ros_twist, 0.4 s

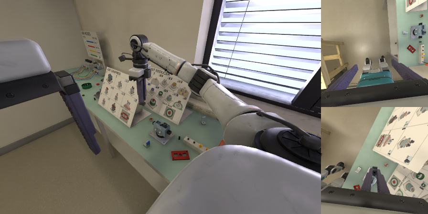R 547 -420 214, 1 4 -100, 33 -94 -4, 16. L 303 -25 364, 0 0 -100, 0 -100 0, 128. Base. Head -50 35. Camera 126 -67 541, 53 -63 -57, -77 -64 0

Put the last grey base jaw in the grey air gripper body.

right_twist: {linear: {x: 0.000, y: 0.000, z: 0.000}, angular: {x: 0.00, y: 0.00, z: 0.00}}
right_gripper: {position: 0.009}
left_twist: {linear: {x: 0.000, y: 0.000, z: 0.000}, angular: {x: 0.00, y: 0.00, z: 0.00}}
left_gripper: {position: 0.128}
cmd_vel: {linear: {x: -0.141, y: 0.000}, angular: {z: 0.004}}
head: {pan: 0.00, tilt: 0.00}
